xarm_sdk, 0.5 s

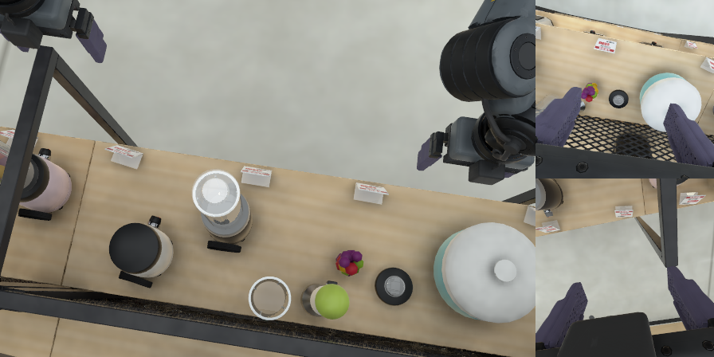R 532 -337 422, 0 0 -100, 0 -100 0, 94. L 595 237 352, 1 0 -100, 0 100 0, 94. Base. Camera 818 -11 1069, -22 -3 -98, -15 99 1
right.set_servo_cartesian([531.8, -336.6, 422.2, 180.0, 0.0, 0.0])
right.set_gripper_position(850)
left.set_servo_cartesian([595.3, 237.4, 351.7, -179.9, 0.3, 180.0])
left.set_gripper_position(850)
base.move(0.0, 0.0, 0.0)

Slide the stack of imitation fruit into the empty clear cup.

right.set_servo_cartesian([531.6, -336.6, 422.3, 180.0, 0.1, 0.0])
left.set_servo_cartesian([595.2, 237.3, 351.6, -179.9, 0.3, 180.0])
base.move(29.2, -113.8, 0.0)
